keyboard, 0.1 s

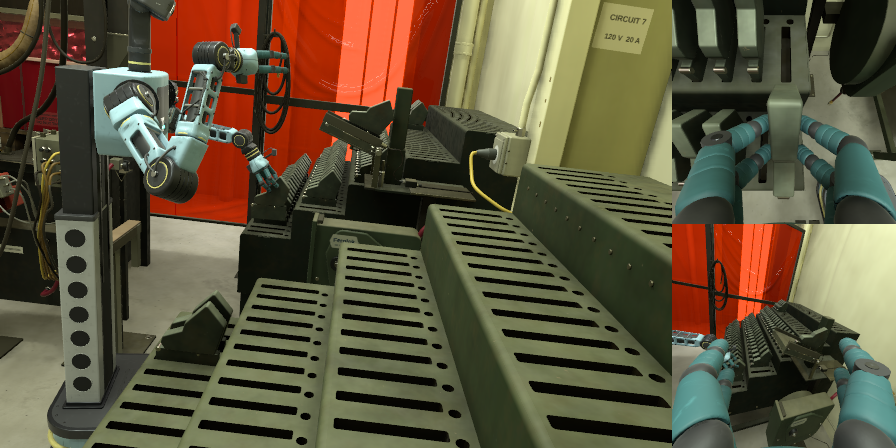R -195 46 1455, 42 7 90, 89 -24 -40, 112, tips 19 -66 131, 19 66 131, -19 66 131, -19 -66 131. L -197 515 1993, 61 79 -3, -6 0 -100, 21, tips 18 19 130, 19 -18 131, -19 -18 131, -19 19 130. Base. Camera 742, 3 31 95, 99 -11 0

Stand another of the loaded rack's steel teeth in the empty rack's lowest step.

L> f1 s7 x14
